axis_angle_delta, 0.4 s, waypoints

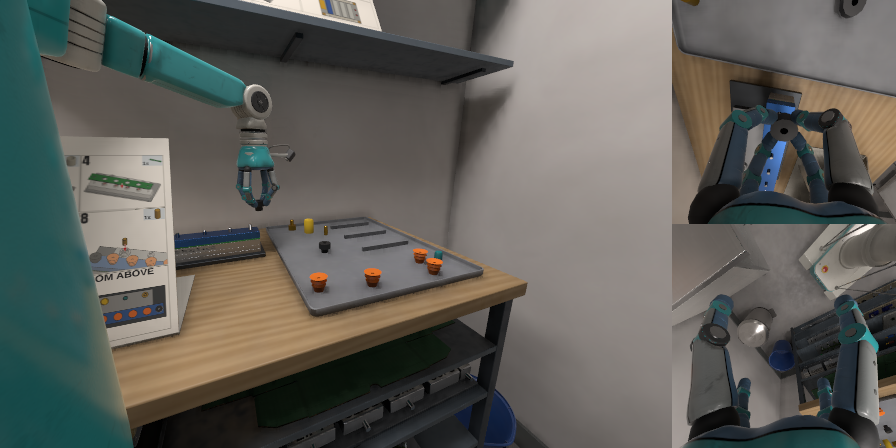R 449 -180 1044, 0 0 -100, 0 100 0, 126, tips 0 -73 123, 72 0 123, 0 72 123, -72 0 123. L 382 652 1013, 0 2 -100, 63 -78 -1, 24, tips 0 19 122, 19 0 122, 0 -18 122, -19 0 122. Base. Head 50 15. Camera 138 72 1118, 62 74 -26, 77 -64 0

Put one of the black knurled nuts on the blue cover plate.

right position: -0.1 0.0 0.0; rotation: 0.45 -0.89 -0.08 0.1; thumb: 0.0 0.0 0.0; index: 0.0 0.0 0.0; middle: 0.0 0.0 0.0
left position: -1.5 0.4 -0.2; rotation: 0.00 -0.01 1.00 2.5; gripper: 1.0; thumb: 0.0 -1.2 -0.6; index: -2.0 0.0 -1.0; middle: 0.0 2.0 -1.0; ring: 2.0 0.0 -1.0
base: 0.0 0.0 0.0
